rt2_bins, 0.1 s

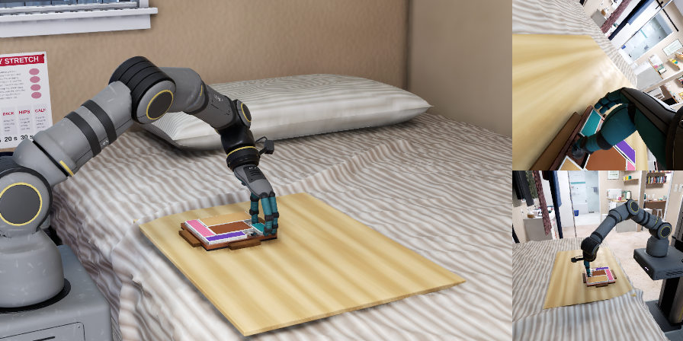R 528 111 31, 1 0 -100, -1 -100 0, 58, tips 13 4 104, 18 74 105, 3 74 105. Base. Camera -90 -1203 546, 40 87 -27, 91 -42 -2

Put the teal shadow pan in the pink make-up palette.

0 128 128 134 128 128 128 59 128 125 128 128 130 128 128 131 128 128 128 128
